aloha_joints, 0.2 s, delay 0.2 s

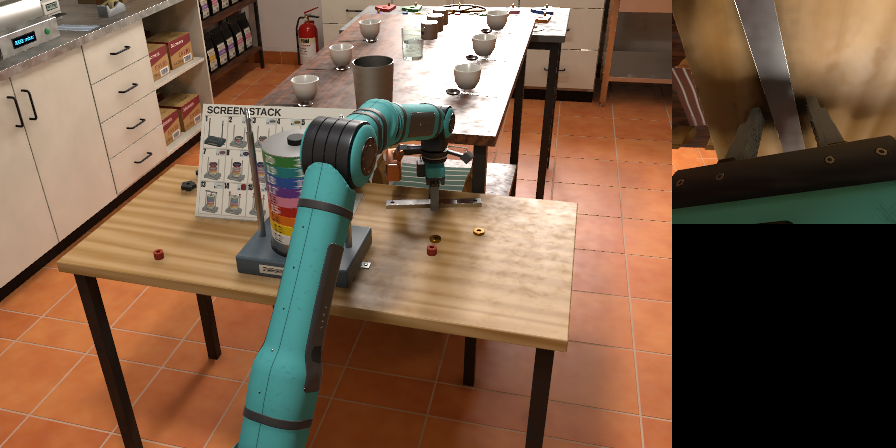R joints -16 32 78 0 70 -113, 912 249 14, 0 0 -100, -78 -63 0, 50. Base. Camera -422 -681 876, 62 61 -49, 67 -74 -6
[-0.284, 0.553, 1.355, 0.003, 1.227, -1.967, 0.45, 0.000, 0.000, 0.000]

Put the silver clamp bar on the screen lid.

[-0.284, 0.552, 1.349, 0.002, 1.236, -1.967, 0.00, 0.000, 0.000, 0.000]
